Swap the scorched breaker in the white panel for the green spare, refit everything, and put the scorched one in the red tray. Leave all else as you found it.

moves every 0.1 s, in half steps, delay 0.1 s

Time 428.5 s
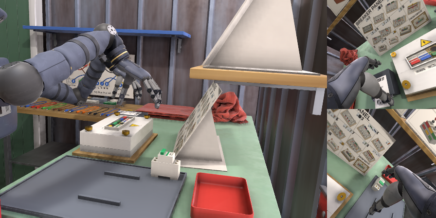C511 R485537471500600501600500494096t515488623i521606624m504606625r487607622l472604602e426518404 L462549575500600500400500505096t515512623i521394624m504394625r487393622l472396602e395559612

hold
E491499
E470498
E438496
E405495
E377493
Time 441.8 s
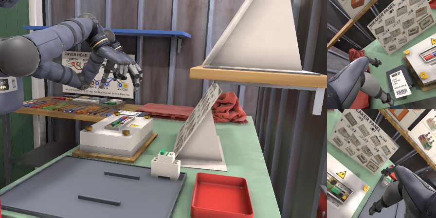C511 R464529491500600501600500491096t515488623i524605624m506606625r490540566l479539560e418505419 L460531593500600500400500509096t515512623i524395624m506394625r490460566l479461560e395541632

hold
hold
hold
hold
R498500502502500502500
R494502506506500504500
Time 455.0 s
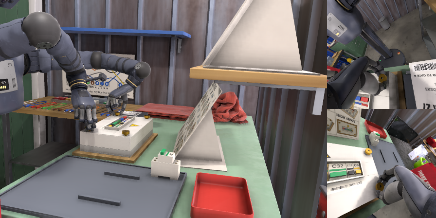C511 R438566498500600500562500422017t515531623i524564625m506563624r491540562l479540556e421487444 L454566565500600500595500532017t515469623i524438624m505437624r490460562l479461556e418511617

R502498500500410500500l500500498 L496500500500410500500l500500498
R500498500500402498500m500486494r500500497l500500498 L496500500500402500500r500500497l500500498e443498559
R500498500500422498500 L498498500498422502500
R500498502500460500500r499501497l500501498 L498498500498460500500m501516493r500499497l500499498
Rt504532486i499482494m500487494
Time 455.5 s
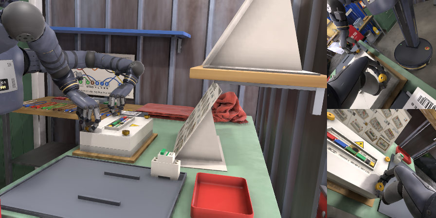C511 R438566497500600499597500477017t516531623i522564625m505562624r490540558l479540553e417484430 L454566565500600500554500584016t514468623i524438624m504437624r490460558l479460553e407511629

Rt502525491i499486496m500491496l500501498
Rt503529488i499485495m500489495r500501499 Lr500499499l500499499
R500500502502476500500t503528488l500501499 L498500500500476500500t505471488i497513496m500513495l500499499
R500500502502434500500t502526490i498486496m500491496r500502499e474498437 L498500500500434500500t505475491i497511497m500511496r499499499
R500500502500404500500t502523492i498488497m500492497 L498500500500402500500t504478492i498510497m501510496r499499499
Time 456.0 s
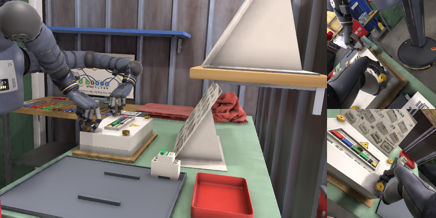C511 R438566497499600500600501499017t515531624i523564625m505562624r490542556l478542551e414484424 L454566565500600501535499594017t515468623i524437625m505437624r490458557l478458551e402512632

R500500502500392500500t502520493i499490497m501493497 L498500500500390500500t503481493i498509497m501509496
R498500502502400500500t502518494m501494498e458504428 L498500500498400500500t503482494i498508497m501508497r500499499e430494540
R498500502502418500500t502517495i499491497 L498500500498418500500t503483495m500508497
R496500502500430500500t502516495e477472489 L498500500498430500500t503484495
R496500502500436500500i499492498m500494498 L500500500500434500500i499507498m500507497
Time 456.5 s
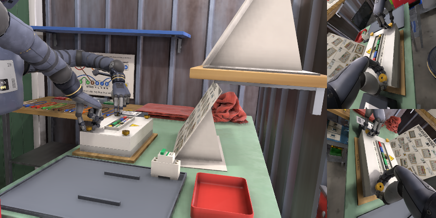C511 R439566497500600499568501573018t514531624i524564625m506563624r490543556l478542551e405482409 L453566565499600500455500589018t515469624i523436625m506436624r490457556l478458551e387511641

R498500502500442500500t503515496e494488498 L500500500500440498500t502485495
R498500502502446500500i499492498e503532482 L500500500500446498500m500507498
R498500502500448502500m500495498 L500500500500450500500t501486496
R498500500500448502500 L500500500500448502500
R496502502500440502500 L500502500500438500500
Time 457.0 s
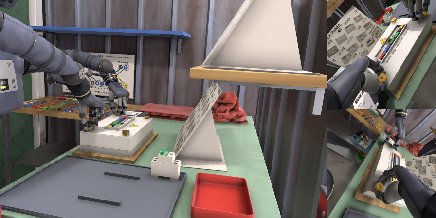C511 R439566497500600500525500597018t515530624i524564625m506563624r490543556l478542551e406490405 L453566565500600500417500556018t516469624i524436625m506436625r490457556l478458551e384511642

R496502502500428500500t502513496i499493498m500496498 L500502500500428500500
R496502500500418500500t502514496 L500500500500418500500
R496502500498404500500t502515496m500495498e538552540 L500502500502406502500
R496502500498394502500 L500502502502396502500
R496502500498390502500e549530579 L500500502500390500500e596484432
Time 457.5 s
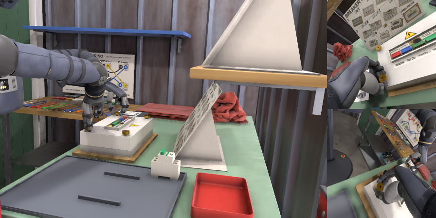C511 R439566498501600500449500586018t515530624i524564625m506563624r490543556l478542551e414507412 L453566565500600500402500481018t516469624i524436625m506437625r490457556l478458551e398509635

R496502500498388502500 L500502502502388500500
R496502500498388500500e542508594 L500502502502390502500m500505498e587486417
R496502498498390500500 L500502500502390502500i498506499e573462418
R496502498496390500500 L498502502502390502500e557434416
R496502498496402500500t502511497i499495499m500497499 L498500502502402502500t501489497i499504499m500503499e540432426
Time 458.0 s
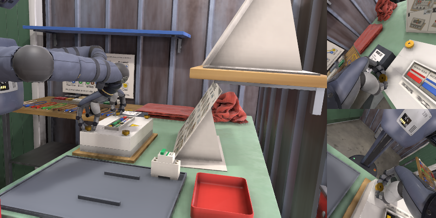C511 R439566498500600502400500504018t515530624i524564625m506562624r490543556l478542551e424509434 L454566565501600499463500407018t516470624i524437625m506437624r490457556l478458551e418500615

R498500498496454500500t500503499i500499500m500499500 L498500502502454502500t500497499i500501499m500501499e516454461
R498500498496514498500t500499500i500501500m500502500 L498502504500512502500t500501500i501499499m500499500
R498502498496564498500t499498500i500503500m500503500 L498502502500564502500t501502500i500497500m500498500
R500502498498594500500t500498500i500504500m500504500e482504429 L498500502500594502500t500502500i500496500m500496500e457494553
R500502496498606500500t501497499i500505500m500505500 L498500500500606502500t499503499i500495500m500495500r500500501
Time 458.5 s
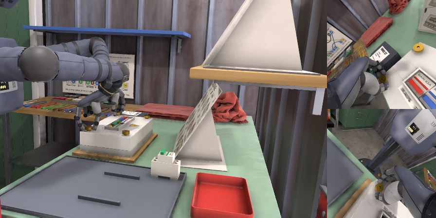C511 R439566498500600501402500521025t514526625i523566625m506565624r490543556l478542551e423510431 L454566565501600500447501415024t517474624i524434625m506435624r490457556l478458551e416494616

R500500496498608500500t501496500i500505500m500505501r500499502l500499501e464494408 L496500500498608502500t498504500i500496501m500495501r500503503l500500503
R498498500500608500500m500504501r500498506l501498505 L496500500498608502500i500496501m500496501r500502506l500501504
R500498500500608500500t500498500m500503501r500498505l500498504e453476415 L498500500498608500500r500501504l501502506
R500500498500604500500r500497505l501498506 L498500500500604500500r500500506l500501503e410530569
R500498498500600498500r500498503 L498500500500600500500
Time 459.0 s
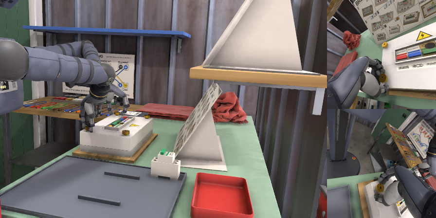C511 R438566498500600499462500592034t515522624i523571625m506571625r490540561l478540555e413505410 L453566565499600501400499495034t515478624i524429625m506430625r490460562l478460557e395500635

R500498498502590498500m500501500r500499503l501500504e459444458 L500500498498590500500r500500504l500500502
R500498498502580500500l500500502e467422482 L500500500496580500500m500499500
R500500500502572500500 L500500502498574500500
R500500502500562500500r500501501e482404527 L502500502498564498500
R498500500500552500500r500501501 L502500500496552498500l501501501
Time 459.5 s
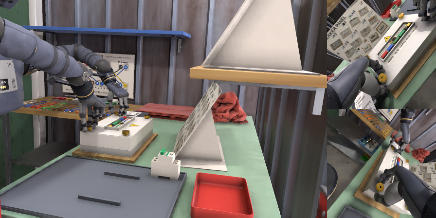C511 R439566498500600500531500595034t515522624i523571625m506571625r490539565l478539559e405485407 L453566565500600501421499561034t515478624i524429625m506429625r490460566l478460558e385504641

R498498500500546500500r500501501e488428539 L500500500498546500500
R498500498500544500500e495474516 L500498500500546500500e506514500
R498502498500550500500r500500501e507524490 L502498498500550500500e512524497
R500500500500566500500e521566475 L502500498500564500500e524530493
R504498502502580500500e530568492 L500500500500578500500
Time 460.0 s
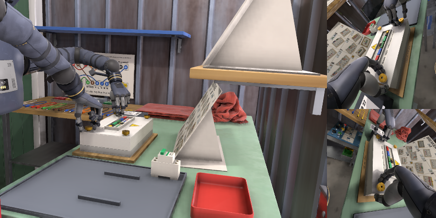C511 R438566498500600499571501570034t515522624i523571625m506571625r490540566l478539559e406483409 L453566565500600501458499591034t515478624i524429625m506429625r490460566l479461559e388508640

R504498502502592500500 L500502502498592500500
R502500502500600500500 L500500502498602500500
R500500502498606500500e548494591 L500500500498606500500
R500500502498608500500 L500500500500606500500
R500500500498608500500e540498604 L500500500500606500500
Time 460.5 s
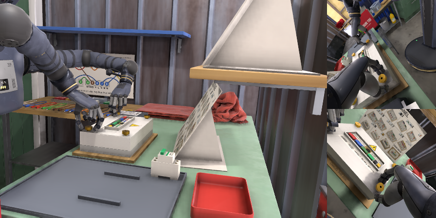C511 R439566498500600501599500487034t515522624i523571625m506571625r490540566l478539559e416487425 L453566565500600500546500589034t515478624i524429625m506429625r490460566l479461559e405510630

R500502498498608500500t500501500i500499500m500498500 L500500500502608500500t500498500i500502500m500501500
R500500500498608500500t500510500i500495500m500495500e525512587 L502500500502608498500t500495500i500505500m500505500e566494434
R498502500498606502500 L502502500502606500500t500495500i500505500
R498500500498576502500t500504500i500495500m500495500 L500500500502576500500t500495500i500506500m500505500
R498500500498534502500t500498500i500495500m500495500 L500500500502534500500t500495500i500505500m500505500
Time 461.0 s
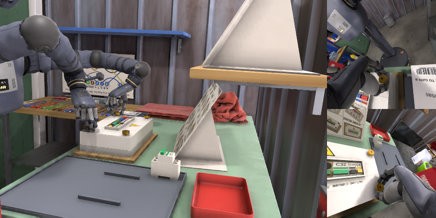C511 R439566498501600500550500413023t515528625i523566625m506566625r490540566l478539559e422491445 L453566565499600499598501517024t516474625i524435626m506434625r490460566l479461559e419510615

Rt501500500i500498500m500498500 Lt499500500i500502500m501502500
Rt501507498m500499499r500500499 Lt499496498i499501499m500501499
Rt501513497i499497499m500496498r500500497l501501498 L500500498t500490497i499503498m500502498r500500497l500500498
R498500500500468500500t501517495i499494498m500494497 L500500498502468500500t500486496i499505498m500504498e491494513
R500500498500424500500t501514496i499493498m500493497r500500497l501501497 L498500500502424500500m500505498r500500497l501500497
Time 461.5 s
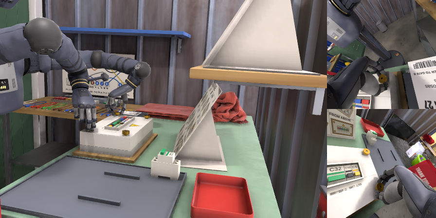C511 R439566498500600500556500417019t515530624i523564625m506565625r490540564l479540558e422491444 L454566565500600500597500525020t516471624i523437625m506436624r490460564l479461558e419510615

R500500498500398500500t501514496i499493498m500492497r500500497e480476433 L498498500500398498500t500488497i499506499r500500497
R498498498500392500500r500500497l500500498 L498498498500390498500t502487497m500506498l501499498
R498498498500390500500m499493498r500500497l500500498e466488404 L500498498500390500500i499506499m500507498r500500497l500500498e428498568
R500500498502388500500t500514496r500500497l500500498 L500498498498390500500t503486496r500500497l500500498
R500500498502388500500e454506397 L500498500500390500500i499507498l500500498
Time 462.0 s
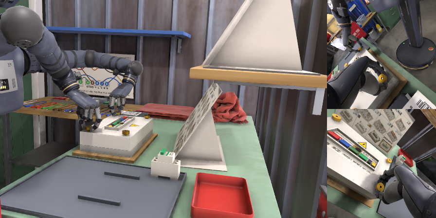C511 R439566498500600500600500500018t516530624i523564625m506564625r490540560l479540554e415488422 L453566565500600501534499594018t515470624i524438625m507436625r490460560l479461554e402510632

R498500498500390500500r500501497l500501498 L500500500500390500500r500499497l500499498
R498500500500402500500 L500500502500402498500
R500500500502418500500e466484462 L500500502498418498500
R500500500502426502500t499513496r499501499l500501498 L500500502500428500500m499508497r500499499l500499499
R500500500502434502500 L500500502500432500500
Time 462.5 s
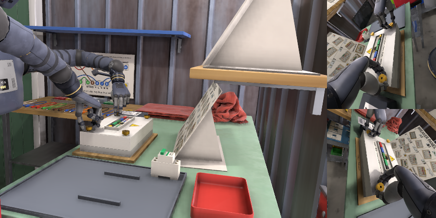C511 R438566497500600499566501575018t516531624i523564625m505565625r490541557l478541552e406485408 L453566565500600500453500588018t516470624i524438625m507436625r490459557l479459552e387510641

R500500500502440500500 L502500502500438500500
R502500502500444498500t499513496r500502499e503540480 L500500502502442500500r499499499l500499499e492492504
R502500502500444500500e510580473 L500500504502442500500
R502500502500436500500e514608473 L500500502502436500500
R500500502500424500500e521622491 L500500504500426502500
